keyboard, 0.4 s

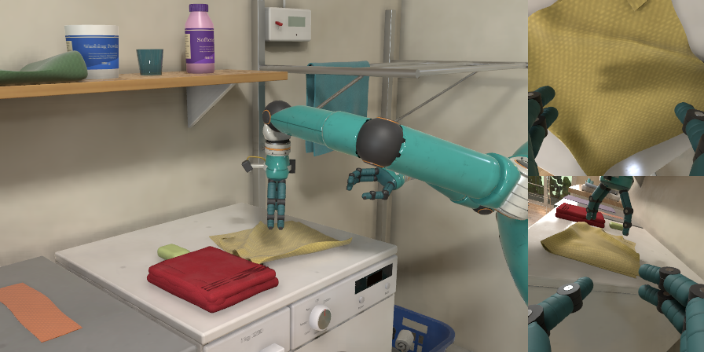R 257 382 1473, -84 17 -52, -54 -33 77, 45, tips 0 -32 145, 12 30 146, -12 30 146. L 28 391 1286, -2 100 4, 4 -4 100, 120, tips 0 69 146, 12 -68 147, -12 -67 147. Camera 1317, 0 23 97, 100 0 0

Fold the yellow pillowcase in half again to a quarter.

L> d7 f28 s3 k2 e11 l1
